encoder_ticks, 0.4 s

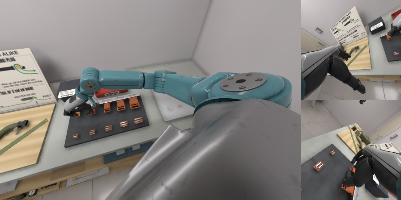R joints 59 27 -59 95 55 -62 -2, 529 -42 81, 10 2 -100, 54 84 7, 18, tips 17 24 106, 17 70 108, 7 44 74. L joints 52 36 -24 129 41 -115 44, 463 226 227, 0 0 -100, -100 0 0, 96, tips 15 12 123, 21 -106 124, 4 -106 125. Torso joints 327. Base. Head -49 52. Camera 111 -57 527, 41 -47 -78, -75 -66 0
2725,2353,1375,3134,2678,1339,2023,18,17,24,106,17,70,108,7,44,74,2644,2461,1773,3517,2519,736,2550,96,15,12,123,21,-106,124,4,-106,125,327,0,0,2048,1494,2634

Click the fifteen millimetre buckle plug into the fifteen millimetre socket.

2692,2484,1398,3294,2718,1317,2062,18,17,24,106,18,70,108,7,44,73,2641,2461,1772,3517,2517,738,2550,96,15,12,123,21,-106,124,4,-106,125,328,0,0,2048,1494,2634
